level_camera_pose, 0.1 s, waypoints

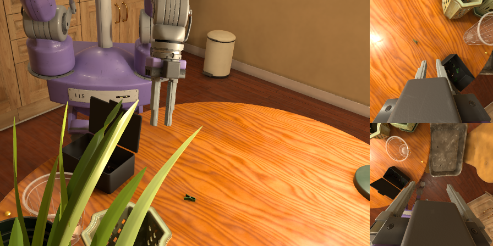R -395 240 553, 0 100 0, -99 0 -13, 80. L -17 428 685, -2 94 -35, -90 -17 -40, 23. Camera 600, 5 53 85, 100 -9 0
R401560388500600500401500487080 L496607421498594465410483460023

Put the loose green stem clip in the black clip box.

L498609419500595468413484452023
